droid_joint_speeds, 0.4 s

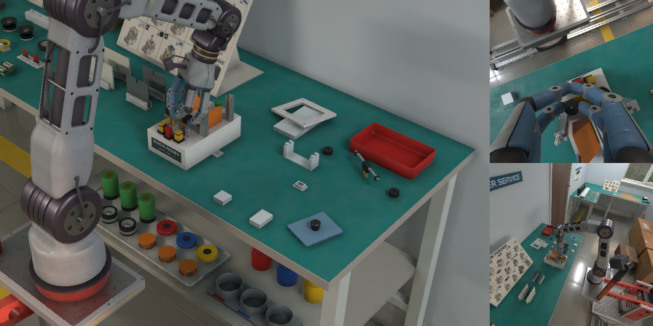R joints 3 9 110 7 82 -74, 680 10 120, -35 14 -93, 37 93 0, 0, tips 18 -7 143, 18 4 141, -18 17 146, -18 -17 146. Torso joints 156. Base. Camera -389 -1053 1100, 62 51 -59, 64 -76 2

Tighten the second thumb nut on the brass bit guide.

[0.11, -0.05, 0.08, 0.20, -0.11, 0.49, 1.00, 0.000, 0.000, 0.000, 0.000, 0.000, 0.000, 0.000, 0.000, 0.000, 0.000, 0.000, 0.000, 0.000, 0.000, 0.000, 0.000]
